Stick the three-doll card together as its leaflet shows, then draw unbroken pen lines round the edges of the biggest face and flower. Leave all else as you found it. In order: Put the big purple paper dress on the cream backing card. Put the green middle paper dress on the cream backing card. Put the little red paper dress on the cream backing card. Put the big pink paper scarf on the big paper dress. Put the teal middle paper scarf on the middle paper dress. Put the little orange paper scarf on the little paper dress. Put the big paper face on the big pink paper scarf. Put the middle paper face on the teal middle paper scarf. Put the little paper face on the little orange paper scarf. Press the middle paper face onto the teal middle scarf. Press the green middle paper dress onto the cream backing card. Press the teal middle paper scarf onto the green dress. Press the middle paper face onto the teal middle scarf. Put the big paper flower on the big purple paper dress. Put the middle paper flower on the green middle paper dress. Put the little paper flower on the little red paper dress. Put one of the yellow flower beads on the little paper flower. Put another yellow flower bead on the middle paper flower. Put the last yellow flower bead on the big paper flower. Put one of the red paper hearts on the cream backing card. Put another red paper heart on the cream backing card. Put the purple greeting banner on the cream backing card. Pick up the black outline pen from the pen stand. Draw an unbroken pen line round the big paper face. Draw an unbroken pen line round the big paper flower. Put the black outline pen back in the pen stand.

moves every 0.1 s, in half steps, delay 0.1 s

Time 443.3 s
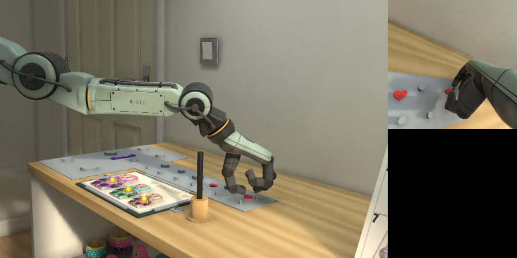C510 R534579490506600500598494517006t522538629i524574630m508553589r487548580e417513486

R499504502
R500506500
R502506501
R502506501
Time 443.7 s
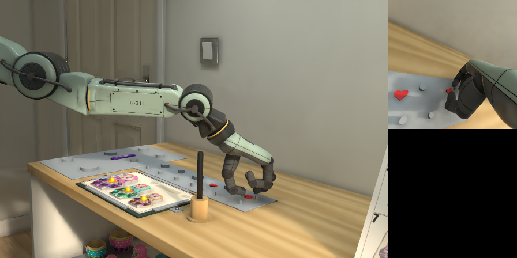C510 R534580490506600500598494517006t522538629i524574630m508553589r487548580e418512486

R499504502
R499506502
hold
R500506500
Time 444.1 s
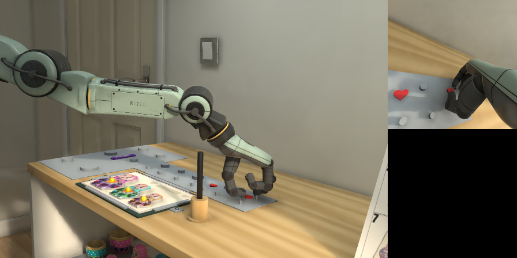C510 R534581491506600500598494517006t522539628i524574630m508553589r487548580e418511486

hold
hold
Rt500499501
R498506499
hold
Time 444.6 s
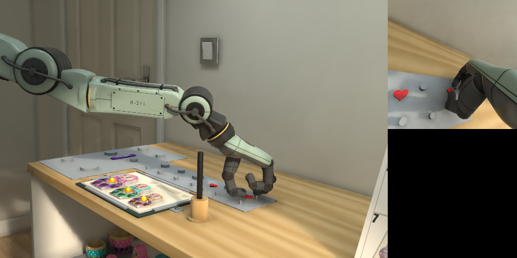C510 R534581491506600500598494517006t522539628i524574630m508553589r487548580e418511486

hold
hold
R500504500
R500502500t500498502
R500500500
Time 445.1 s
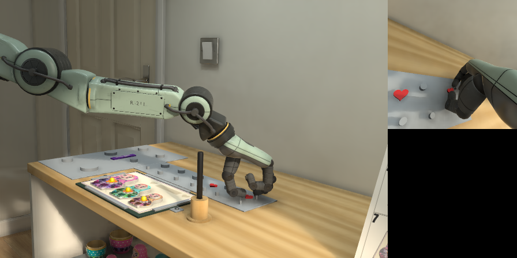C510 R534581491506600500598494517006t522538628i524574630m508553589r487548580e418510486

R497500501
R497500501
hold
hold
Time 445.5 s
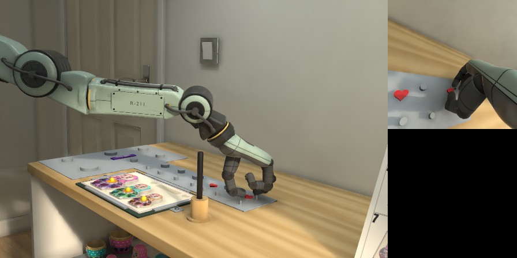C510 R534581491506600500598494517007t522537630i524574630m508553589r487548580e418512486

Rt500501499
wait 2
Rt500499499i500502500
R498498499
hold
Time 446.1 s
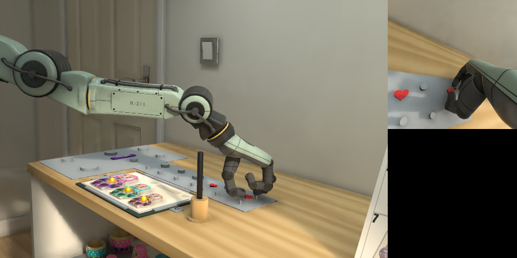C510 R534581491506600500598494517008t522537628i524576630m508553589r487548580e417512486

Rt500499500
hold
R500502500
hold
R500502500
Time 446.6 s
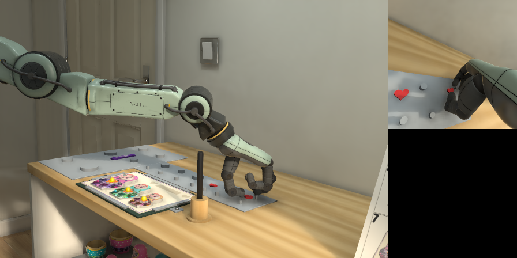C510 R534581491506600500598494517009t522536628i524576630m508553589r487548580e417512486

hold
hold
R500500500
hold
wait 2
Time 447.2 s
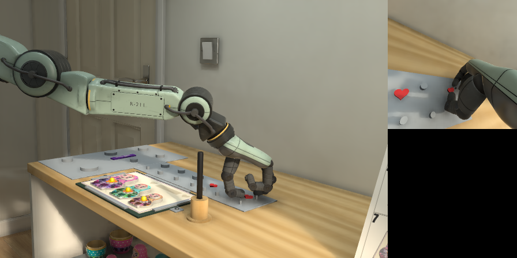C510 R534581490506600500598494517009t522536628i524576630m508553589r487548580e418512486

Rt500503500i500497500
Rt500505500i500495500
hold
Rt500498500i501495500
Ri500498500
R500502500t500500499i500498499m500500499r500500499
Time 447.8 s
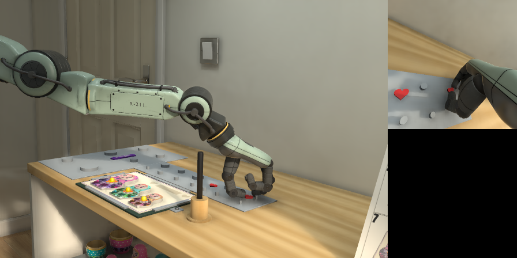C510 R534581490506600500598494517005t522538629i524571631m508553589r487548580e418512486

Rt500502499m500500496r500500497
Rt500503499i500497498r500500496
Rm500500496r500500496
Ri500497499m500500496
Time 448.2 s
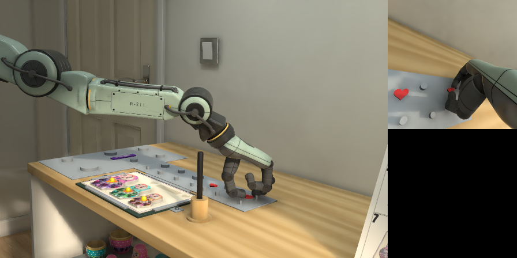C510 R534582490506600500598494517004t522538628i524571631m508553585r487548576e418511486

Rr500501498
hold
hold
R497498501
hold
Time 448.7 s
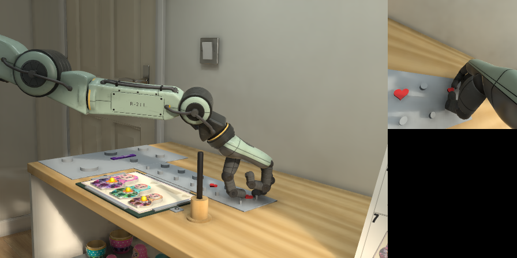C510 R534581490506600500598494517004t522539628i524572631m508553582r487549574e417512486

R499496502
R500494500t500501500i500498499
R500494500t500500501i500500501m500500508r500499506
R500496500t500503501i500497501
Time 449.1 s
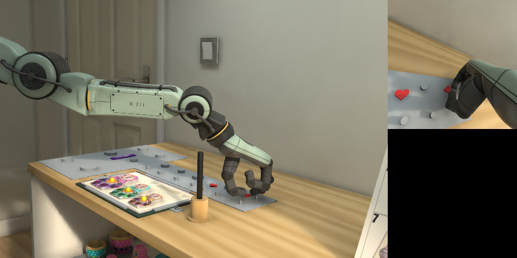C510 R534581491506600500598494517001t522540628i525568630m508553582r487549574e417513486

Rt500505501i500496501
R500498500i501495500
Rt500504500i501496500
Rt500504500
